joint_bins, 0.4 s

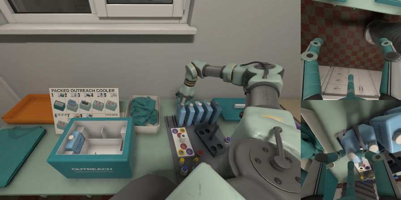R joints 88 78 -106 80 -107 83 -24, 428 -570 181, 5 7 -100, -100 -1 -5, 29, tips 0 -23 146, 19 12 146, -19 11 146. L joints -14 133 17 85 -85 112 -119, 412 464 542, 0 0 -100, 0 -100 0, 142, tips 0 82 147, 71 -41 147, -71 -41 147. Torso joints 485. Base. Head -38 41. Camera 91 -53 729, 59 -46 -66, -62 -79 0

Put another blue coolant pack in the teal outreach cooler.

126 128 128 128 129 126 129 54 128 124 130 134 130 130 123 131 131 128 128 128 128 128 128 128 255 128 128 128 128 128 128 128 128 128 128 128 128 128 128 128
